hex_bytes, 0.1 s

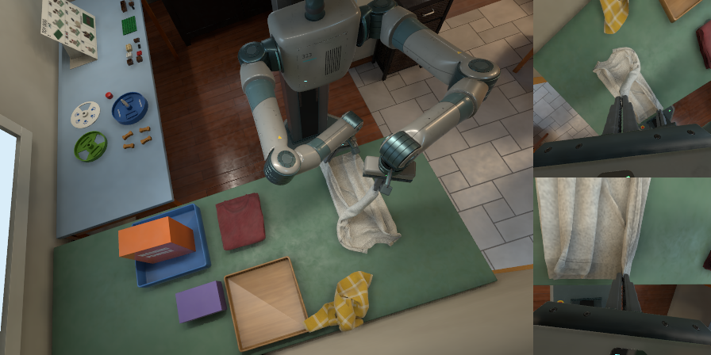R 78 1200 566, -31 95 -10, -90 -32 -28, 4. L 215 932 330, 0 100 0, -98 0 21, 4. Base. Camera 1244, -15 91 38, 99 16 0

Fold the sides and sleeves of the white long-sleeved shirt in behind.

7FB7DE8027C8805802F447CC7B58347FF8027F0F3C800800800
